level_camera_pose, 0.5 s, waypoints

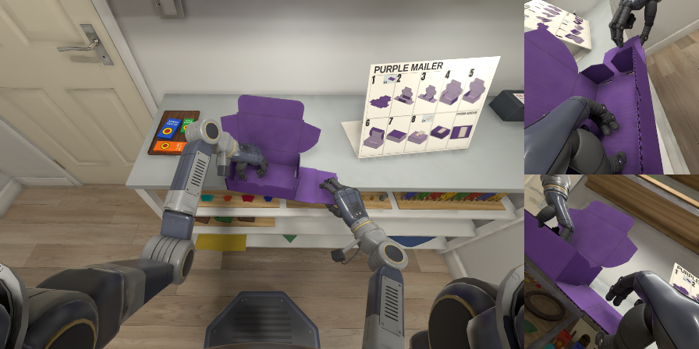R 201 602 342, -24 70 68, -23 -72 66, 47, tips 15 15 124, 24 77 125, 6 78 125, -10 40 66, -21 39 59. L -33 599 419, 0 100 1, -96 1 -27, 32, tips 16 -23 124, 24 -70 125, 6 -70 125, -10 -40 66, -21 -39 60. Base. Head 0 55. Camera 1416, 0 82 57, 100 0 0
R550651335476570568477428566047t500500500i500500500m500500500r500500500l500500500 L492650355500600501404501473032t500500500i500500500m500500500r500500500l500500500 B500500500 E500500

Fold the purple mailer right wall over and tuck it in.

R550650337476570568477428566047i501500500 L491653354500600500404500473011t501486498i499506499m500506499r500500497l501499497
